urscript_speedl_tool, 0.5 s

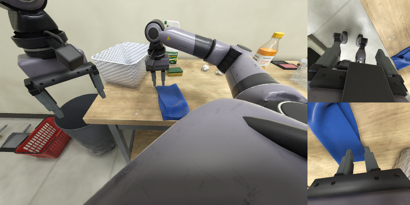R 25 280 439, 10 100 1, -99 10 7, 30. L -189 189 207, 0 100 0, 73 0 68, 94. Camera 351, 0 68 73, 100 0 0

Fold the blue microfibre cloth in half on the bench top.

speedl(in_tool([-0.072, 0.031, 0.035, 0.01, -0.01, -0.25]), a=5) # right
rq_move(174) # right
speedl(in_tool([0.000, 0.000, 0.000, 0.00, 0.00, 0.00]), a=5) # left
rq_move(0) # left
